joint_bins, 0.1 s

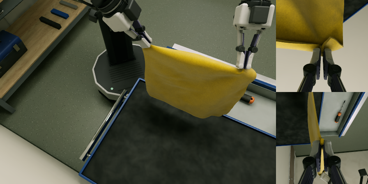R joints 136 -13 40 35 -79 -45, 699 -7 1319, 19 47 -86, -81 57 13, 3. L joints 128 2 33 24 -52 -34, 849 205 1320, 68 -31 -67, 42 91 0, 3. Torso joints 700. Camera 1087 -117 1766, -47 9 -88, 28 96 -5

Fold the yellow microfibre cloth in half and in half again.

128 128 128 128 128 128 0 128 128 128 128 128 128 0 128
